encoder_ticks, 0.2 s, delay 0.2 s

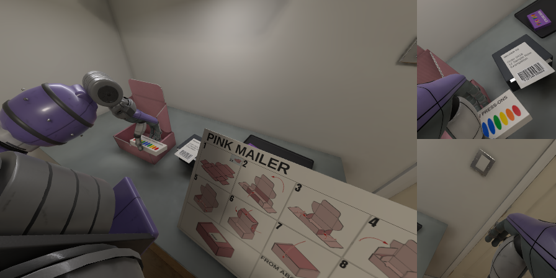R joints 114 51 -44 118 64 -99 48, 530 -193 1106, 17 2 -98, 98 9 17, 80, tips 15 -1 124, 21 94 125, 4 95 125, -12 95 122. L joints 146 130 -100 128 77 -84 17, 251 491 899, -23 -8 -97, -92 -32 24, 50, tips 15 -12 124, 21 -77 126, 4 -77 125, -13 -76 121. Torso joints 349. Base. Head 49 40. Camera 164 64 1238, 50 57 -64, 75 -66 0
3340,2631,1542,3392,2771,921,2589,80,15,-1,124,21,94,125,4,95,125,-12,95,122,3708,3527,913,3502,2920,1090,2238,50,15,-12,124,21,-77,126,4,-77,125,-13,-76,121,349,0,0,2048,2602,2505

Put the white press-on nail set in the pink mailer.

3340,2630,1541,3392,2770,921,2589,80,15,-1,124,21,94,125,4,95,125,-12,95,122,3731,3563,932,3328,2943,1148,2025,35,16,-35,121,21,-65,124,4,-72,124,-12,-73,121,349,0,0,2048,2602,2505
